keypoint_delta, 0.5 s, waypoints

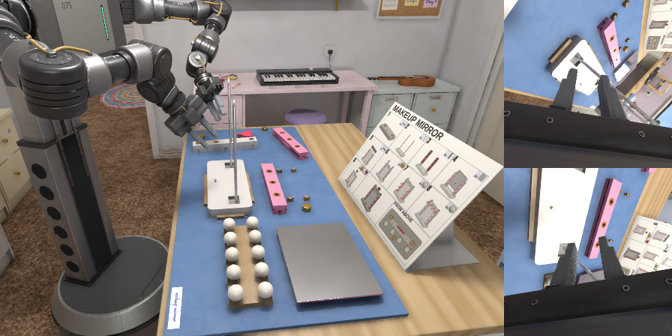R -120 391 881, 56 80 20, 62 -57 54, 30. L -111 411 1139, 43 70 -57, 57 -70 -43, 30. Base. Camera 1386, 0 48 88, 100 0 0

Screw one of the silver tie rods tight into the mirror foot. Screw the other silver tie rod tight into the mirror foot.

R521373494475510491482519491 L503388490501509511493504506 B500500500
